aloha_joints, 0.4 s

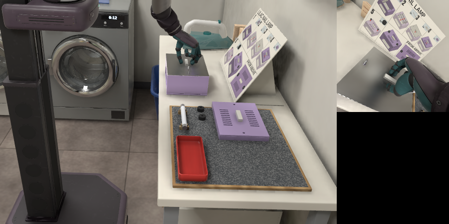R joints 17 75 45 114 40 -55 -57, 493 159 103, 0 0 -100, 100 2 0, 29, tips 15 24 124, 24 69 125, 6 69 125, -10 40 66, -21 39 60. Torso joints 878. Base. Camera 369 -1260 685, 4 86 -50, 100 -1 5
[0.296, 1.304, 0.788, 1.981, 0.692, -0.953, -0.996, 0.30, 0.015, 0.024, 0.124, 0.024, 0.069, 0.125, 0.006, 0.069, 0.125, -0.010, 0.040, 0.066, -0.021, 0.039, 0.060, 0.878, 0.000, 0.000, 0.000]

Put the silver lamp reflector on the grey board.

[0.295, 1.306, 0.786, 1.981, 0.689, -0.954, -0.994, 0.17, 0.014, 0.032, 0.125, 0.024, 0.060, 0.125, 0.006, 0.062, 0.125, -0.010, 0.040, 0.066, -0.021, 0.039, 0.059, 0.878, 0.000, 0.000, 0.000]
